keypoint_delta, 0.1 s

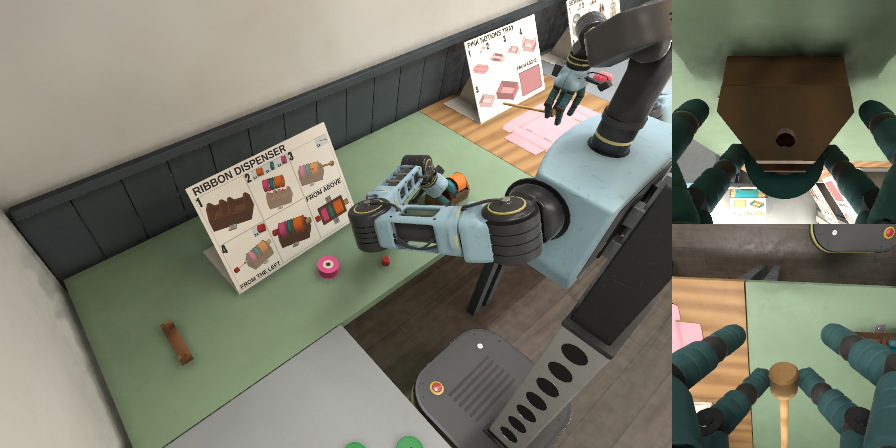R 597 634 1023, 0 100 0, -76 0 -65, 48, tips 19 -33 131, 19 32 131, -19 16 134, -19 -17 134. L 315 877 972, 50 77 39, -62 0 79, 98, tips 19 57 131, 19 -57 131, -19 -34 134, -19 35 134. Base. Camera 922, -1 72 69, 100 1 0

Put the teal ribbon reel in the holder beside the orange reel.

R500500500503500503496500497t500500500i500500500m500488496r500513496 L500491500497499504503499497t500503500i500498500m500498500r500502500 B500500500
